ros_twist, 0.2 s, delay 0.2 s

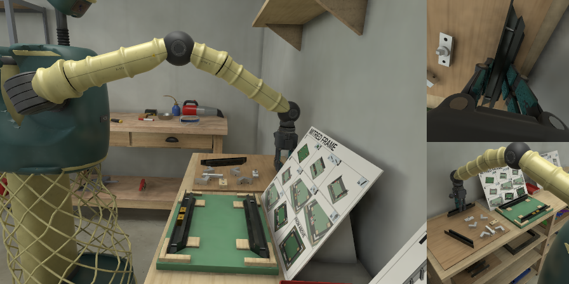R 958 31 913, 0 0 -100, 99 14 0, 28. Camera 814 -1078 1294, -13 96 -25, 99 14 3

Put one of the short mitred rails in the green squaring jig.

twist: {linear: {x: -0.204, y: -0.106, z: 0.089}, angular: {x: 0.00, y: 0.00, z: 0.00}}
gripper: {position: 0.020}
